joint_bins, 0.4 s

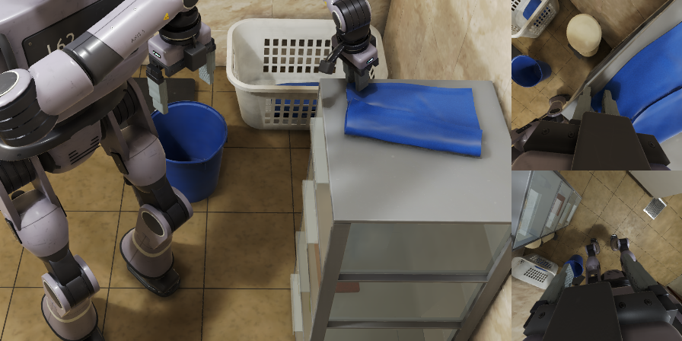R joints 108 -2 -79 87 108 -100 93, 335 61 440, 0 0 -100, 0 -100 0, 94. L joints 54 76 -59 102 -112 91 -76, 405 491 233, 4 24 -97, 99 -17 -1, 24. Torso joints 378. Camera 1005 -475 1258, -43 47 -77, 71 70 3

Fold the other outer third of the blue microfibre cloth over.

128 129 128 129 128 128 128 255 138 121 133 119 130 142 123 18 128
